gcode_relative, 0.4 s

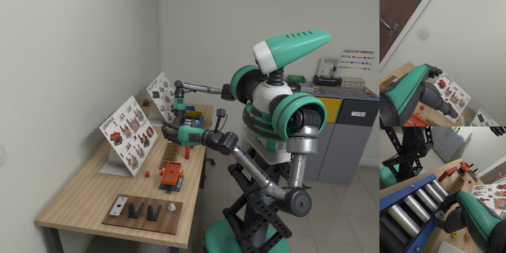R 282 -544 924, 0 0 -100, 17 99 0, 20, tips 17 28 124, 23 64 125, 6 63 124, -10 40 64, -22 39 58. L 460 77 1226, 9 -99 -10, -100 -9 -2, 96, tips 15 12 123, 21 -106 124, 4 -106 125, -13 -107 122, -28 -104 102. Base. Camera 682 946 1686, -26 -85 -47, -96 28 3

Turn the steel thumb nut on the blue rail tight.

T1 G91 G1 X0.4 Y0.6 Z-0.2 A0.2 B0.0 C-26.7 S2.4
T1 M100 (thumb) -0.3 6.5 -2.3
T1 M100 (index) -0.6 -4.5 -0.9
T1 M100 (middle) -0.9 -3.5 -0.8
T1 M100 (ring) 0.1 0.0 -4.0
T1 M100 (little) 0.8 0.6 -1.6
